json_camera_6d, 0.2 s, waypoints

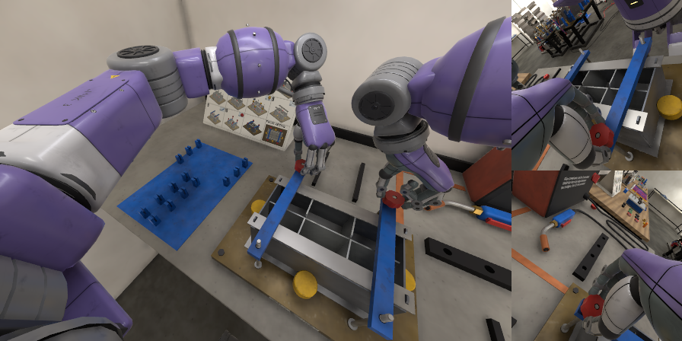R 283 53 354, 1 70 72, 89 31 -32, 28, tips 14 25 124, 24 67 125, 6 68 126, -10 43 56. L 114 -15 422, -1 70 71, -30 -68 67, 28, tips 15 -24 124, 24 -67 125, 6 -67 125, -11 -43 56. Base. Camera 437, 0 -70 -71
{"right": {"position": [0.283, 0.053, 0.354], "rotation": [0.451, -0.643, 0.619, 0.892, 0.315, -0.323], "gripper": 0.028, "thumb": [0.014, 0.025, 0.124], "index": [0.024, 0.067, 0.125], "middle": [0.006, 0.068, 0.126], "ring": [-0.010, 0.043, 0.056]}, "left": {"position": [0.114, -0.015, 0.422], "rotation": [-0.953, 0.212, -0.218, -0.304, -0.680, 0.667], "gripper": 0.028, "thumb": [0.015, -0.024, 0.124], "index": [0.024, -0.067, 0.125], "middle": [0.006, -0.067, 0.125], "ring": [-0.011, -0.043, 0.056]}, "base": [0.000, 0.000, 0.000]}

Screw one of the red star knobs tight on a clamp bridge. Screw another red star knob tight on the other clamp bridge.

{"right": {"position": [0.282, 0.054, 0.353], "rotation": [0.424, -0.649, 0.632, 0.906, 0.297, -0.303], "gripper": 0.013, "thumb": [0.015, 0.030, 0.123], "index": [0.024, 0.064, 0.124], "middle": [0.006, 0.065, 0.125], "ring": [-0.010, 0.042, 0.056]}, "left": {"position": [0.114, -0.015, 0.422], "rotation": [-0.945, 0.230, -0.235, -0.328, -0.674, 0.662], "gripper": 0.013, "thumb": [0.015, -0.030, 0.123], "index": [0.024, -0.064, 0.125], "middle": [0.006, -0.065, 0.124], "ring": [-0.011, -0.043, 0.056]}, "base": [0.000, 0.000, 0.000]}
